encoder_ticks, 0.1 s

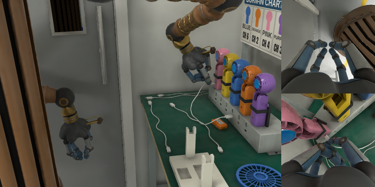R joints -4 83 -114 71 56 -77 -64, 787 110 918, 50 -27 -82, -73 38 -57, 0, tips 0 35 115, 9 6 176, 0 -6 140, -9 5 176. L joints -34 -54 11 127 5 -66 137, 205 281 670, 16 0 -99, 34 -94 6, 16, tips 0 18 179, 18 0 178, 0 -18 179, -17 0 178. Torso joints 423. Base. Camera -193 -755 1386, 52 76 -38, 81 -58 -4
2002,2988,751,2858,2686,1169,1322,0,0,35,115,9,6,176,0,-6,140,-9,5,176,1656,1437,2175,3492,2106,1300,3602,16,0,18,179,18,0,178,0,-18,179,-17,0,178,423,0,0,2048

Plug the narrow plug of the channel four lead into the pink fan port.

2000,2986,749,2858,2681,1166,1327,0,0,34,121,-3,1,169,0,-13,130,2,1,169,1656,1437,2175,3493,2106,1300,3602,16,0,17,178,18,0,179,0,-18,179,-18,0,178,423,0,0,2048
